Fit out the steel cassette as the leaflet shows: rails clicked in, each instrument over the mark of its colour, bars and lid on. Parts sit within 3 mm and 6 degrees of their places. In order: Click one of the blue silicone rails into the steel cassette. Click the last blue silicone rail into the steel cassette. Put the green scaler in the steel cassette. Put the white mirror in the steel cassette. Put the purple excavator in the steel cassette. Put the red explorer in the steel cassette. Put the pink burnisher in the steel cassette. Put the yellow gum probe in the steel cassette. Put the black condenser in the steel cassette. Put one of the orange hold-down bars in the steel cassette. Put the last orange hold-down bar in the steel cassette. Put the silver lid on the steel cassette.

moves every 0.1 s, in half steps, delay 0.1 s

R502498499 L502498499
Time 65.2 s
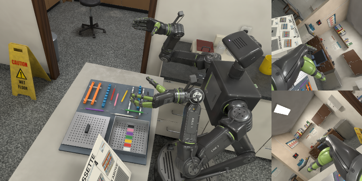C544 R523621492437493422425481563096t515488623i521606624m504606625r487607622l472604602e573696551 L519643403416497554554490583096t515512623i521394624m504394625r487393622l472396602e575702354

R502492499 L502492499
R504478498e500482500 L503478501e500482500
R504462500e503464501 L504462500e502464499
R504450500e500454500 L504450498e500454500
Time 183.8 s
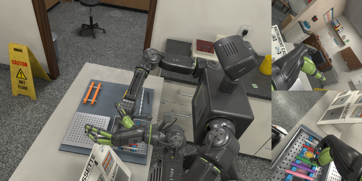C544 R511727394506594534482534408010t518514625i520543618m506535572r491533568l481534562e535651468 L487627350426497568568489573096t515512623i521394624m504394625r487393622l472396602e549692300

R500508500e499516498
R499516498e498530501
R500516500499498503500e497528499
R498510501e498516496
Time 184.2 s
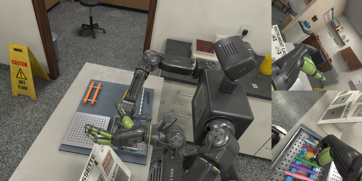C544 R510729393506594533482534408010t518514625i520543618m506535572r491533568l481534562e535655469 L487626350426497568568489573096t515512623i521394624m504394625r487393622l472396602e549692300

R503506501500500500500e499516498
R503498501
hold
hold
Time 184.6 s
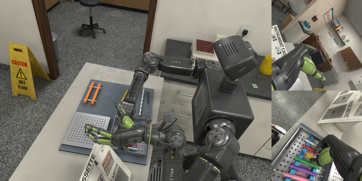C544 R510730393506594533482534408010t518514625i520543618m506535572r491533568l481534562e535657469 L487627350426497568568489573096t515512623i521394624m504394625r487393622l472396602e549692300

Ri500501500
Ri500502501
R505498502
Ri500503501
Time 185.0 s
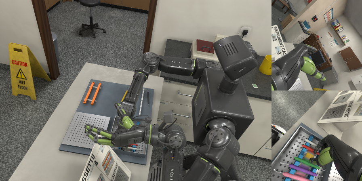C544 R510730393506594533482534408010t518514625i520543617m506535572r491533568l481534562e535657469 L487627350426497568568489573096t515512623i521394624m504394625r487393622l472396602e549692300

R504500500
R504500500
hold
Ri500500501
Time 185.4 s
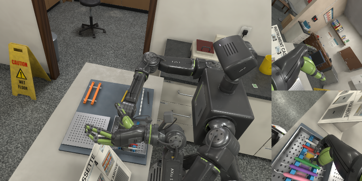C544 R510730393506594533482534408010t518514625i520543617m506535572r491533568l481534562e535657469 L487627350426497568568489573096t515512623i521394624m504394625r487393622l472396602e549692300

Ri500499500
Ri500498500
R503498503
R503496503496500502500i500501501
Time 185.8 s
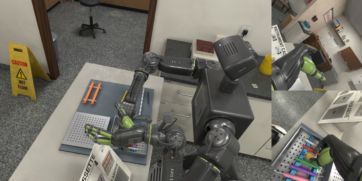C544 R510731393506594533482534408009t518514625i520542617m506535572r491533568l481534562e535657469 L487627350426497568568489573096t515512623i521394624m504394625r487393622l472396602e549692300

R503490501492500501500
R502490499482500503500
R503494497472500506500
R501498497466500506500
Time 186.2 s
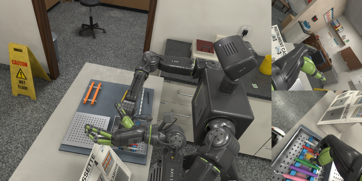C544 R510729392504597524482524405010t518514625i520543618m506535572r491533568l481534562e535659475 L487627350426497568568489573096t515512623i521394624m504394625r487393622l472396602e549692300

R501502497466500506500
R502506499472500506500
R501506502478500505500e509520531
R501504502486500504500
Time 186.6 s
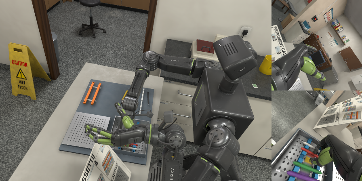C544 R510730390500600501482501402010t518514625i520543618m506535572r491533568l481534562e537665485 L487627350426497568568489573096t515512623i521394624m504394625r487393622l472396602e548692300

R503500503494500501500
Ri500501500
Ri500502500
R501500502t500504500
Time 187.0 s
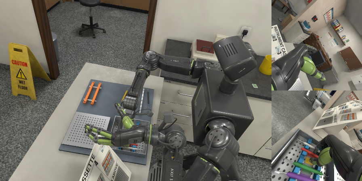C544 R510731390499600497482496402010t518514625i520543618m506535572r491533568l481534562e538666486 L487627350426497568568489573096t515512623i521394624m504394625r487393622l472396602e548692300

Rt499509500i500499499
R503498501i500497498
Rt499508499
Rt500508499i500498498
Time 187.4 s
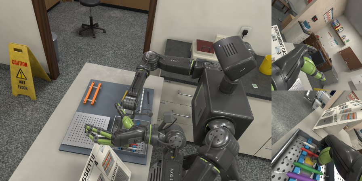C544 R510731390499600497482497402002t517522625i520543617m506535572r491533568l481534562e538666486 L487627350426497568568489573096t515512623i521394624m504394625r487393622l472396602e548692300

Rt500508499i500497498
Ri500496498
Rt501506499
Rt502506499
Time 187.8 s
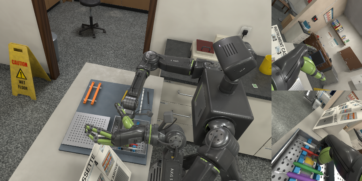C544 R510731390499600497482497402000t517524625i520543617m506535572r491533568l481534562e538666486 L487627350426497568568489573096t515512623i521394624m504394625r487393622l472396602e548692300

hold
Rt503506499
hold
hold
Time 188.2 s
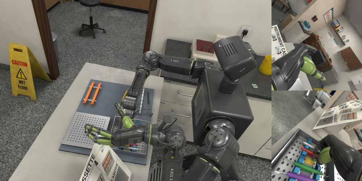C544 R510731390499600497482497402000t518524625i520543617m506535572r491533568l481534562e538666486 L487627350426497568568489573096t515512623i521394624m504394625r487393622l472396602e548692300

hold
R505496502
hold
R504498500
hold
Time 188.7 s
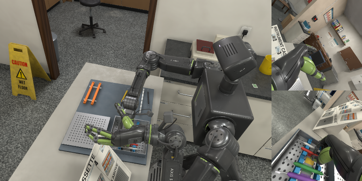C544 R510731390499600497482497402000t519524625i520543617m506535572r491533568l481534562e538666486 L487627350426497568568489573096t515512623i521394624m504394625r487393622l472396602e548692300

hold
hold
hold
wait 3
Rt502491500i500498498
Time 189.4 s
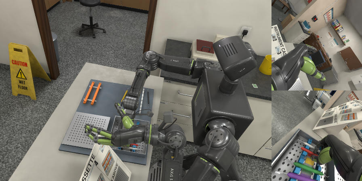C544 R511731390499600497482497402000t519524625i520542617m506535572r491533568l481534562e538666486 L487627350426497568568489573096t515512623i521394624m504394625r487393622l472396602e548692300

Rt504489500i500497498
Rt504489500
Rt499492500i499497499
R503498503t497498500i499498499
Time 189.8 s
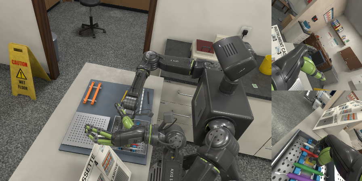C544 R511731390499600497482497402011t522512625i520541616m506535572r491533568l481534562e538666486 L487627350426497568568489573096t515512623i521394624m504394625r487393622l472396602e548692300

Rt497501500
Ri500500499
Ri500501500
Rt500501500
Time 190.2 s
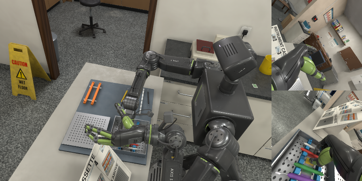C544 R511731390499600497482497402010t519513625i520541615m506535572r491533568l481534562e538666486 L487627350426497568568489573096t515512623i521394624m504394625r487393622l472396602e548692300

Ri500501501
Ri500501501
hold
hold
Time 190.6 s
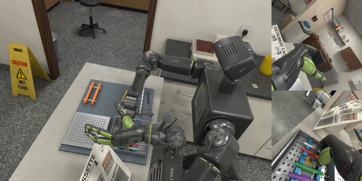C544 R511731390499600497482497402010t520513625i520542616m506535572r491533568l481534562e538666486 L487627350426497568568489573096t515512623i521394624m504394625r487393622l472396602e548692300

Ri500499500
hold
R502496499i500498500
R502488499i500499499
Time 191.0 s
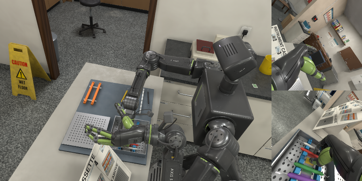C544 R511731390499600497482497402010t520513625i520541616m506535572r491533568l481534562e538666486 L487627350426497568568489573096t515512623i521394624m504394625r487393622l472396602e548692300

R502476499i500500499
R502466506t499501500i500501500
R505460515
R506464534
